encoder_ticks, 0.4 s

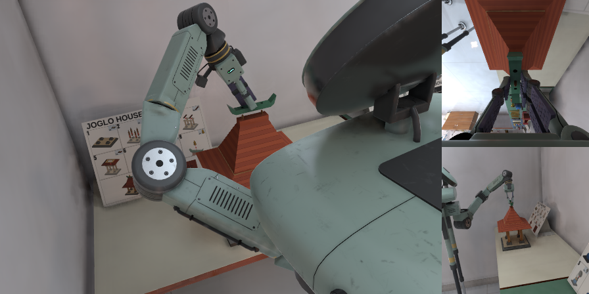R joints -56 115 58 88 42 102 -136, 646 -62 382, -7 -44 -90, 99 -15 0, 19. Torso joints 607. Base. Camera -87 332 768, 78 -32 -53, -43 -90 -10
1413,3352,2712,3052,2521,3204,506,19,607,0,0,2048

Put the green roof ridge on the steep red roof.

1406,3340,2719,3072,2528,3191,508,1,607,0,0,2048
